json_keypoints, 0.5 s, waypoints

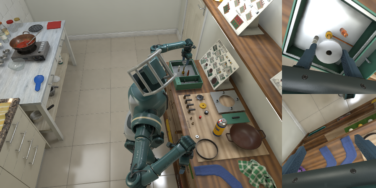R 271 -366 297, 0 0 -100, 0 100 0, 110. L 290 666 156, 0 0 -100, 50 -86 0, 55. Base. Camera 139 -852 1390, -12 65 -75, 99 16 -1
{"right": {"points": [270.8, -365.6, 416.9, 270.8, -430.5, 296.9, 270.8, -300.5, 296.9]}, "left": {"points": [289.8, 666.0, 275.8, 308.8, 633.5, 155.8, 270.9, 698.4, 155.8]}, "base": [0.0, 0.0, 0.000]}

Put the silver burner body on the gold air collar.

{"right": {"points": [270.8, -365.7, 416.9, 270.7, -430.7, 296.9, 270.8, -300.7, 296.9]}, "left": {"points": [289.3, 666.9, 232.2, 305.8, 638.7, 112.2, 272.8, 695.1, 112.2]}, "base": [0.0, 0.2, 0.000]}
